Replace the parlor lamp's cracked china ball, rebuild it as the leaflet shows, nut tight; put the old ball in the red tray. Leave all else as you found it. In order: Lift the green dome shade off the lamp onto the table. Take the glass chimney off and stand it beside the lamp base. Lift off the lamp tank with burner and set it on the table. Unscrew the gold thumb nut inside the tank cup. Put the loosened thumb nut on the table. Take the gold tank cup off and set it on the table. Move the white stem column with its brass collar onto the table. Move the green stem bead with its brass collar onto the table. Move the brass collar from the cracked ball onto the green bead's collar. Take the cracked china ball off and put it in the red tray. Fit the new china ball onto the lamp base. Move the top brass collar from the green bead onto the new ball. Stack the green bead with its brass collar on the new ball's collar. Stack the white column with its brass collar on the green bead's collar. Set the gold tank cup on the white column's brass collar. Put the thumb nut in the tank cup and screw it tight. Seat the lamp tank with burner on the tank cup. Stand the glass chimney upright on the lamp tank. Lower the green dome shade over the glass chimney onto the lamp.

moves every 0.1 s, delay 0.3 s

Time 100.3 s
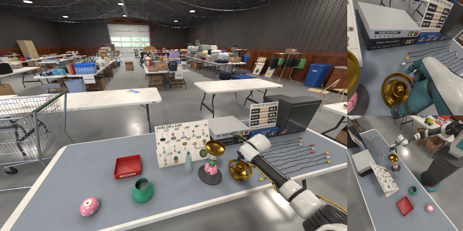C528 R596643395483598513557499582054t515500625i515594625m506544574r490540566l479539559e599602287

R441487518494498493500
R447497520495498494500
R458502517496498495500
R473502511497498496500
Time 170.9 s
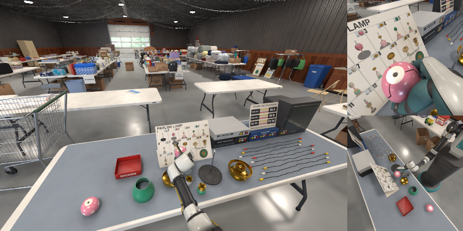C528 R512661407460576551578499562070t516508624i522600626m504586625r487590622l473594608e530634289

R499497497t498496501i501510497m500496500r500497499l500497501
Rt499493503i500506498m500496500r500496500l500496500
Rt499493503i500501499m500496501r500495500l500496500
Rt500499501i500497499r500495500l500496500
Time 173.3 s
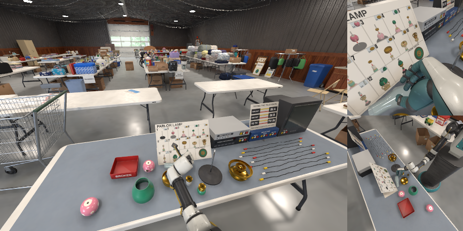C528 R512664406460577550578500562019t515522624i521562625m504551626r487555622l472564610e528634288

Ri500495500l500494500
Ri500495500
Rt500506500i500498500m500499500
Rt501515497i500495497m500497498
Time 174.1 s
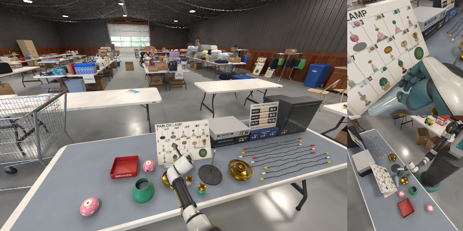C528 R512664406460577550578500562003t515532623i521550624m504549625r487551622l472553610e528634288

Rt500507500 B504506511
Rt500507500 B510516528
Rt500505499 B516526545
Rt501510497i500495498m501498499 B519531553
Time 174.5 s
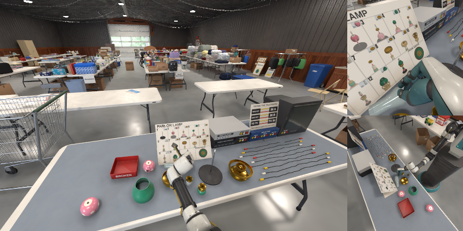C528 R511664406460577550578500562001t515535625i521550626m504550626r487551622l472553610e528634288

Rt501513495i500493497m501497498 B519531554
Rt502518492i499490495m501495497 B516525544
Rt503521490i498488494m500495497 B510515526
Rt503520491 B506504513
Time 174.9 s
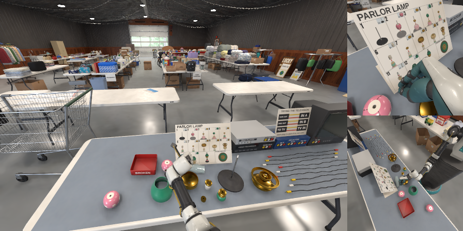C528 R510664406460577550578500562000t515541624i521551626m504550625r487551622l472553610e531634286

B511497517
B521494531
B530493543
B532493545
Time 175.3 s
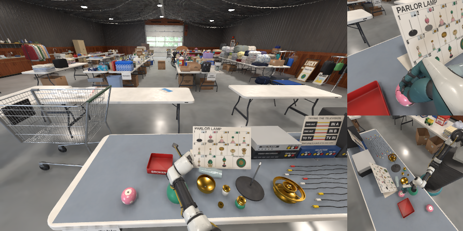C528 R513664406460577550578500562000t514544623i519552625m504549624r487550622l472553610e531634287

B527495539
R498496497 B516497524
hold
hold
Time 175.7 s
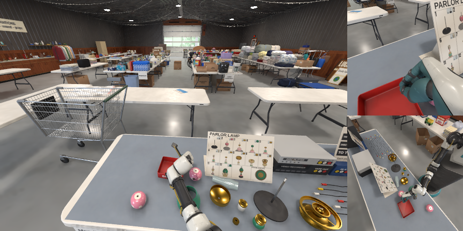C529 R511665406460577550578500562000t514544623i518552625m504549624r487550622l472553610e529633285

hold
hold
hold
hold
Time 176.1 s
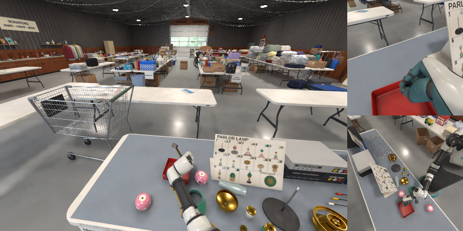C528 R512663405460576551578500562000t514544623i518552625m504549624r487550622l472553610e529634287

hold
hold
hold
hold
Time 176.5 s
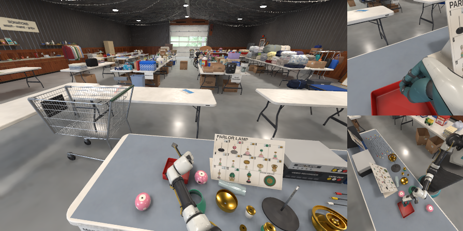C528 R512664406460577550578500562000t514544623i518552625m504549624r487550622l472553610e528633287

hold
Rt503514494i501489496m500500499r500504501l499503501
R500499499t501489503i501510503m499521505r499518504l496516502
R506500496500503500500t501457503i501540502m499542504r498540503l497536499
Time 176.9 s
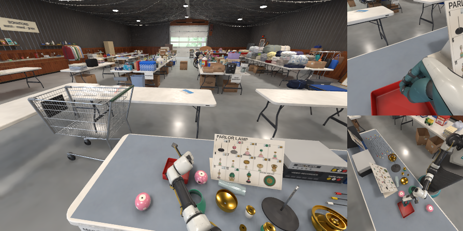C528 R512664406460577550578500562000t514544623i518552625m504549624r487550622l472553610e528634288

R513501491499507499500t500445500i501547500m501549501r499549498l501545492
R521502485498512499500t501456497r502536496
R528502481497516499500i501522495m501519496r502518496l503516493
R533503479496518499500l501505497
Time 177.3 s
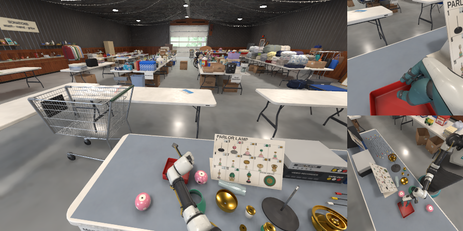C528 R513664406461577551580500560043t514520627i520576629m502579629r486580626l468579611e529634287

R534504478496519498500
R535504478496519498500m500501500
R534505479496519498500l501500500
R532508480496519498500
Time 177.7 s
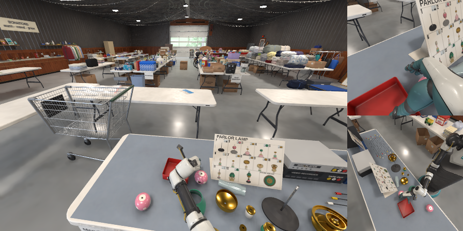C528 R523666400471579554589502545096t515488623i520602625m504606625r487606622l472603603e531636284

R529513482496518498500
R523520487496516498500
R516525493497513499500
R508530501
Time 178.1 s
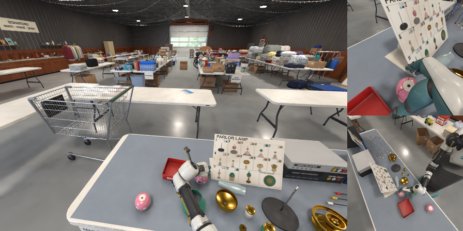C528 R537669392487582555598501521096t515487623i521604625m504607625r487607622l472604602e535637282

R503532508499503500500
R501528510500501500500
R500522508
R499512504
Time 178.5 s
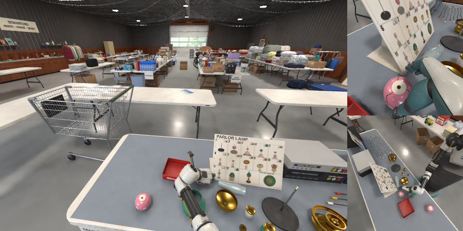C528 R545681389498585553600500503096t515487623i521604625m504607625r487607622l472604602e535636284

hold
hold
hold
hold
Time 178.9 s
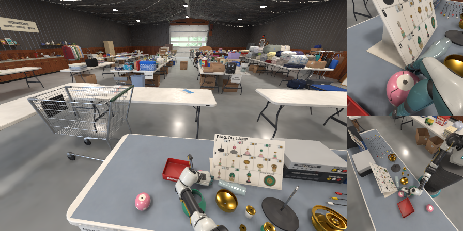C528 R545689393499585553600500502096t515487623i521604625m504607625r487607622l472604602e533634288

hold
Rt500505502i500496501m500495500r500495500l500497502
hold
Rm500495500r500496500
Rt499506501i501506499m500495500r500496500l500497502
Rm500495500r500496500l500496502
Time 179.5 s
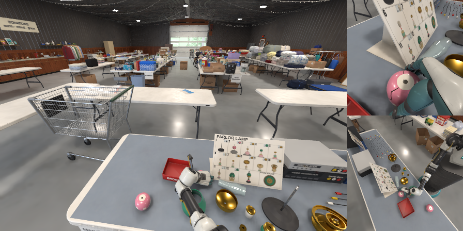C528 R545689393498585553600500502096t515488623i521602625m504605625r487605622l472603603e533634289

Rt500504500m500495500r500496500
Rt500503500m500495500r500496500l500498501
Rt500503499m500495500r500496500l500498501
Rt500503500m500495500r500496500l500497501
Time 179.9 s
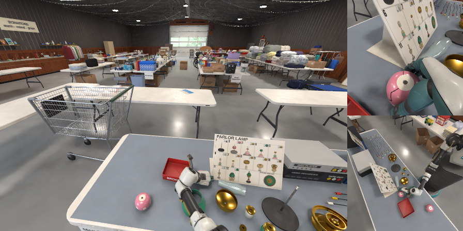C528 R545689393498585553600500502089t515497625i521603625m504598625r488598622l472598606e533634289

Rt500499500m500495500r500495500l500496502
R500498499t500504501i500495502m500499500r500498500
Rt500514501i499490502m500498500
Rt501524500i499486503m500496500
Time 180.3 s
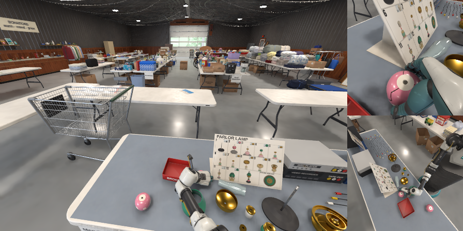C528 R545689393499585553600500502084t515499624i521604625m504593625r488593622l472595607e533634289

Rt501524500i499489502m500493500
Rt500521499m500490499r500496500
Ri500491501
Rm501489499
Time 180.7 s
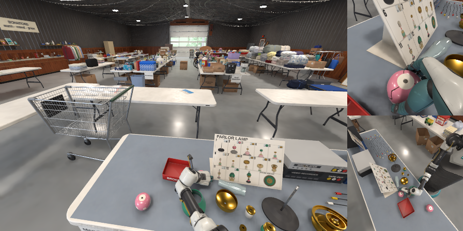C528 R545689393498585553600500502077t516503625i521596627m504595625r488593622l472593608e533634289

Rr500496500
R500498499
hold
Rt499521500r501498500
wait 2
R500487499
R499476499
R497464500500498499500
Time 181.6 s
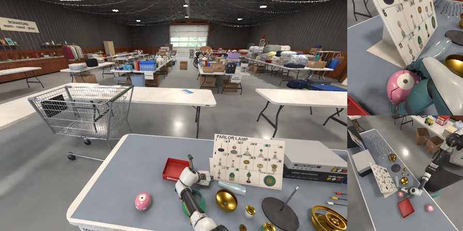C528 R545689393498585553600500502076t515503625i521595627m504593625r488591621l472593608e533634289

R493460501500496499500
R491466502500494500500
R489475503500493500500
R483482505500490500500
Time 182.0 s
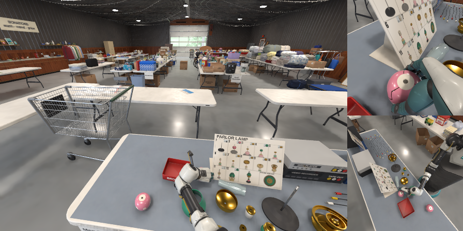C528 R545682392498585553600500503076t515503625i521595627m504594625r488591621l472593608e534634287

R474484508500487500500
R463489512500484500500
R454493515501482500500
R450497517501480500500
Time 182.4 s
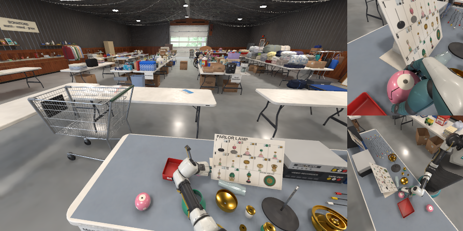C528 R539671395492585552599500515076t515503625i521595627m504594625r488591621l472593608e533635287

R450498517500480500500
R450498517500480500500
R453497516500481500500
R462497512500485500500
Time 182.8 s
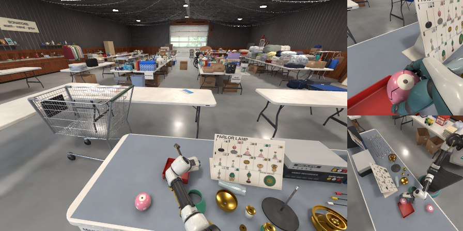C528 R521670401480585549592500539076t515503625i521595627m504594625r488591621l472593608e527633289

R473497509501489501500
R486498504501494501500
hold
hold
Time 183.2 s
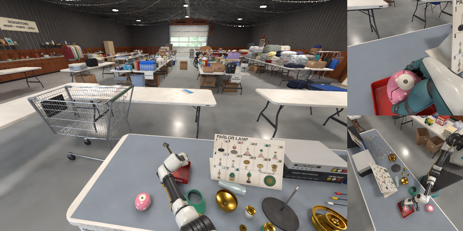C528 R505669406470585543582500558076t515503625i521595627m504594625r488591621l472593608e519628293

R500497498
hold
R499500499
R499506500
R499515500
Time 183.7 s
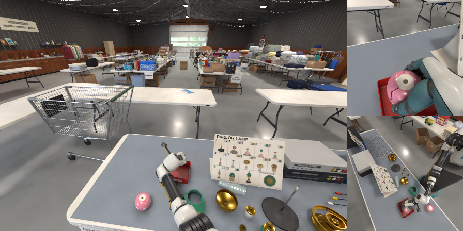C528 R501669408467585542578500562076t515503625i521595627m504594625r488591621l472593608e518627294

R500524500
R500530499
R500531498
R500526498500500500500
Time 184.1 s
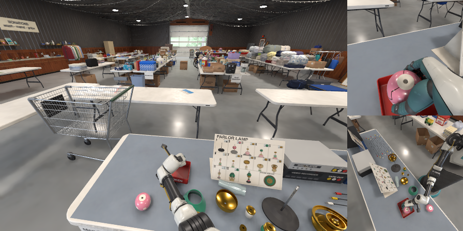C528 R501674408467585542578500562076t515503625i521595627m504594625r488591621l472593608e518627295

R500518498
R500509499
R499502499
hold
